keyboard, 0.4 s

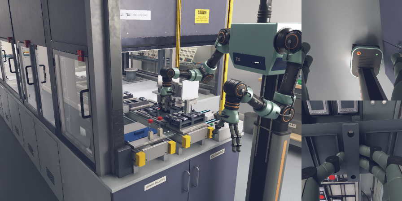R 101 531 1599, -1 100 0, -78 -1 -62, 16, tips 0 -16 145, 12 17 146, -12 17 146. L 318 488 1018, -12 99 -6, -40 0 92, 126, tips 0 75 145, 12 -74 147, -12 -74 147. Base. Camera 798, 0 29 96, 100 0 0

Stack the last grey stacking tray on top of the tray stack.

R> d87 s9 x15
